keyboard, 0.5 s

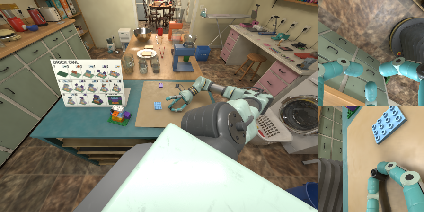R 86 537 432, -76 51 -40, 45 86 24, 79, tips 0 -111 126, 20 8 150, -6 8 146. L -524 339 -221, 0 100 0, 41 0 91, 27, tips 0 22 133, 18 -11 133, -18 -10 133. Base. Head -54 50. Camera 1433, 0 77 64, 100 0 0

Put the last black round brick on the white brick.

R> f1 j1 x15 L> x1
